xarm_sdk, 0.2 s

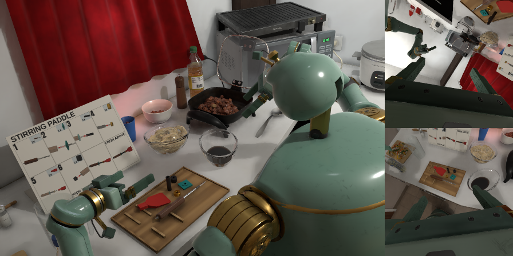R 398 -156 1251, 50 46 -73, 65 -76 -3, 110. L 414 264 1199, 23 -97 -12, 93 25 -27, 110. Base. Camera -313 619 1801, 68 -53 -51, -65 -76 -8
right.set_servo_cartesian([398.5, -155.9, 1251.2, -177.9, -42.8, 39.3])
right.set_gripper_position(850)
left.set_servo_cartesian([413.8, 263.5, 1198.6, -113.8, 72.8, 170.4])
left.set_gripper_position(850)
base.move(0.0, 0.0, 0.0)

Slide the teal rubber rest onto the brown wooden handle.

right.set_servo_cartesian([398.0, -157.2, 1251.2, -177.9, -42.9, 39.3])
left.set_servo_cartesian([413.5, 262.4, 1199.0, -114.0, 72.9, 170.2])
base.move(-8.6, 39.5, 4.4)
